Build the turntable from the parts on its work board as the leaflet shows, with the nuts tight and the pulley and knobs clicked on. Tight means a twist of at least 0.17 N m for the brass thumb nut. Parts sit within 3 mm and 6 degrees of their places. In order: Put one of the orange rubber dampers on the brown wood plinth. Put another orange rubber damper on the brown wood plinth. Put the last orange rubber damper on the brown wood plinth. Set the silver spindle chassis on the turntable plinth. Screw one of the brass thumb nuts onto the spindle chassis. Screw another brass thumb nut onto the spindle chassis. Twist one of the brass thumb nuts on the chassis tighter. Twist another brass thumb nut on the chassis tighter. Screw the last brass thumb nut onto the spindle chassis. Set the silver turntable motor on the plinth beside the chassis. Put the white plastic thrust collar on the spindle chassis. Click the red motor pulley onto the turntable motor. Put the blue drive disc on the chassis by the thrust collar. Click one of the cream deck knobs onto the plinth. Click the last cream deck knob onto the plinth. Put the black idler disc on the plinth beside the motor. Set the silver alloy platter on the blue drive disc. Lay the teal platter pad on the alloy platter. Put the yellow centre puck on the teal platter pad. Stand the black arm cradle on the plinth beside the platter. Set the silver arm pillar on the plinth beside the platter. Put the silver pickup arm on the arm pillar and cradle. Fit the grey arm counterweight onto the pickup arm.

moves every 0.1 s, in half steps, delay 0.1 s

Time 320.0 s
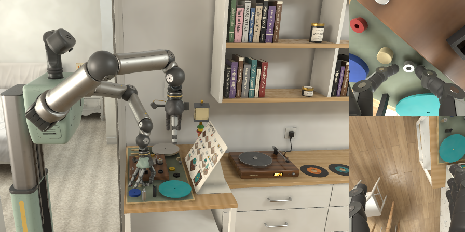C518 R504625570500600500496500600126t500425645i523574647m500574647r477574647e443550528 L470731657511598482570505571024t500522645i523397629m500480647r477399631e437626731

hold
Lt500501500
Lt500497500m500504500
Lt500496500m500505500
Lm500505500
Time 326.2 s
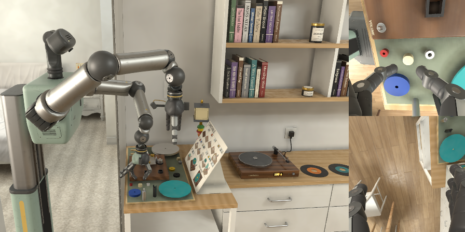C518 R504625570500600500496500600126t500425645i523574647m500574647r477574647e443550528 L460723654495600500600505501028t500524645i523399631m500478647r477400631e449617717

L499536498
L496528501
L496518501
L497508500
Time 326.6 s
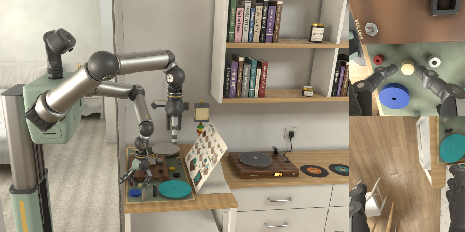C518 R504625570500600500496500600126t500425645i523574647m500574647r477574647e443550528 L460730654495600500600505501028t500524645i523399631m500478647r477400631e449622716

L497504500
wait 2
Lt500499500i500498498m500502500r500498498
Lt500496500m500505500
Lm500505500
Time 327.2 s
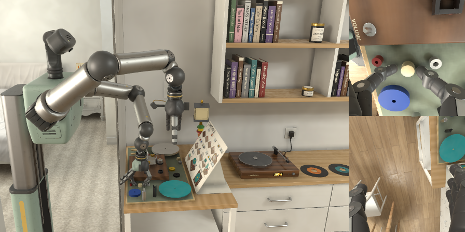C518 R504625570500600500496500600126t500425645i523574647m500574647r477574647e443550528 L460731654495600500600505501028t500524645i523399631m500478647r477400631e449623716

Lt500496500i500498498m500505500
Lt500495500m500504500
Lt500495500m500503500
Lt500498500m500501500
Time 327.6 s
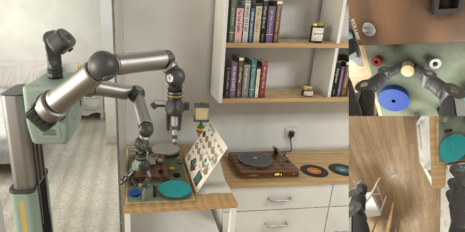C518 R504625570500600500496500600126t500425645i523574647m500574647r477574647e443550528 L460731654495600500600505501020t500521645i523400631m500483647r477400632e449623716

Lt500497499i500498498m500506498r500498498
Lt500495498i500502501m500510496r500501501
Li500504504r500504503
Lt500494498i500505504m500508497r500505504
L496498501i500504503m500507498r500505504
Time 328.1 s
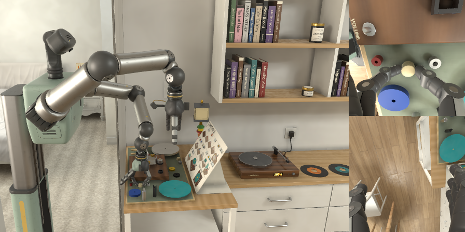C518 R504625570500600500496500600126t500425645i523574647m500574647r477574647e443550528 L460731654495600500600505501017t500521645i523404635m500486646r477402634e449623716

L494484499r500506504
L495470497t500493498i500503502r500503502
L491478492
L487494487i500503502r500503502
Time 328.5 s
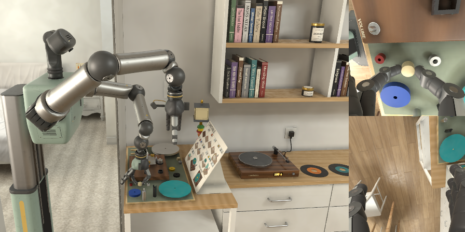C518 R504625570500600500496500600126t500425645i523574647m500574647r477574647e443550528 L460728653495600500600505501017t500520645i523408638m500485646r477409639e449621716

L490502490t500494498i500503502m500508497r500504502
hold
L497498500i500502501r500503502
Lr500504502
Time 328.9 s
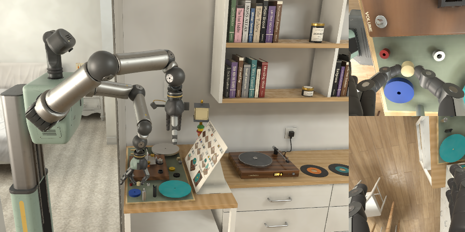C518 R504625570500600500496500600126t500425645i523574647m500574647r477574647e443550528 L458728652495600500600505501017t500520645i523411640m500485647r477413641e450622715

Li500502501
Li500503501r500502501
Lr500502501
L498500501i500503502
Li500503502
hold
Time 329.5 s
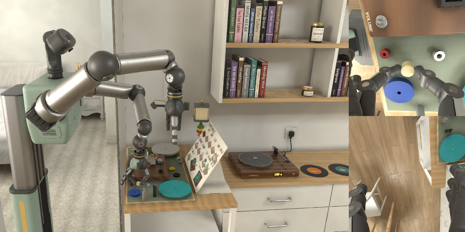C518 R504625570500600500496500600126t500425645i523574647m500574647r477574647e443550528 L458728652495600500600505501017t500520645i523415642m500485647r477417643e450622715

hold
L498506501499500493500
L498514501498500488500e497504502
L497516500
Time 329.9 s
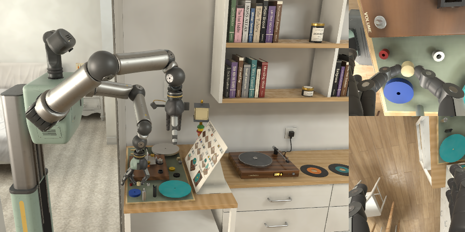C518 R504625570500600500496500600126t500425645i523574647m500574647r477574647e443550528 L458728652497600500600503501017t500520645i523418643m500485647r477418643e449622715

L499512498t500496499m500506498
Lt500499500m500502500
Lt500501500m500499500
hold
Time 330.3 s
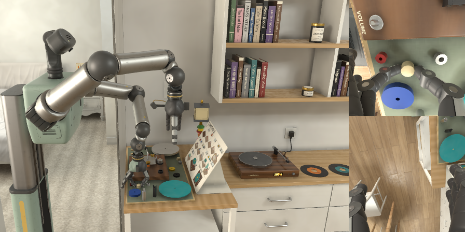C518 R504625570500600500496500600126t500425645i523574647m500574647r477574647e443550528 L458731652500600500600500501018t500520645i523418643m500484647r477418643e449623715

Lt500501500
Lt500501500m500499500
L498500501t500503500m500497500
Lt500504500m500496500
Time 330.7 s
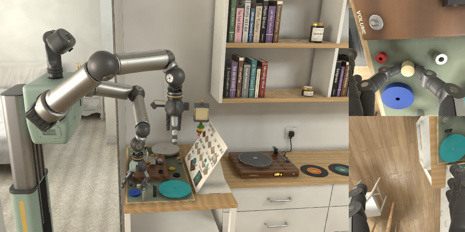C518 R504625570500600500496500600126t500425645i523574647m500574647r477574647e443550528 L458731652500600500600500501021t500522645i523418643m500483647r477418643e449623715

Li500495497m500496500r500495497
Li500493496m500497500r500493496
hold
hold
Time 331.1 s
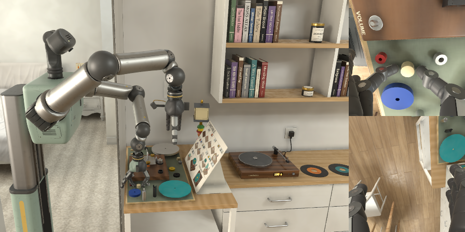C518 R504625570500600500496500600126t500425645i523574647m500574647r477574647e443550528 L458731652500600500600500501028t500525645i523414641m500479647r477414641e449623715

hold
L504476502
L514454504t500498500i500486489m500501500r500486490
L535446515500494503500t500497499i500487490m500504499r500487490
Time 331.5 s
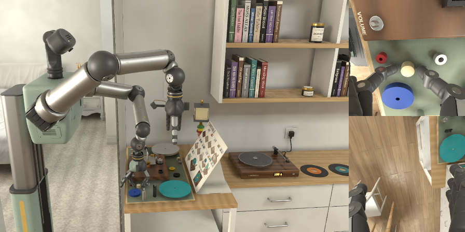C518 R504625570500600500496500600126t500425645i523574647m500574647r477574647e443550528 L459730652500600500600500501029t500525645i523411640m500478647r477411639e449622716

L550456524501486507500t500494498i500494496m500509497r500495496
L551474526499488508500t500499500i500496496m500501500r500497497
L539490520499492506500t500499501m500498501r500498498
L520498512t500500501r500493494
